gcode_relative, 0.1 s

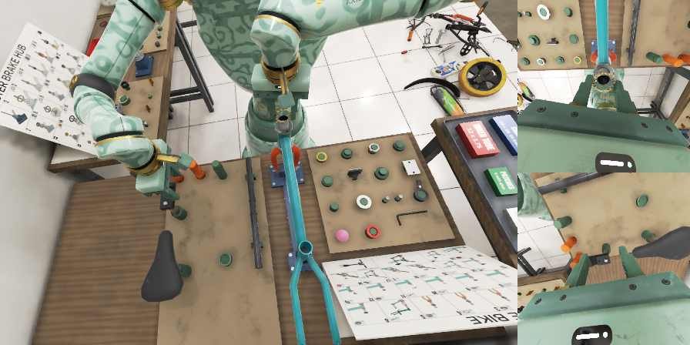R 494 -288 273, 0 0 -100, 100 1 0, 54. L 382 1 339, 0 0 -100, -25 -97 0, 38. Base. Camera 746 -36 787, -44 -7 -90, 10 99 -13

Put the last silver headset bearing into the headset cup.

T2 G91 G1 X0.2 Y0.7 Z-5.5 A0.0 B0.0 C0.0 S0.0
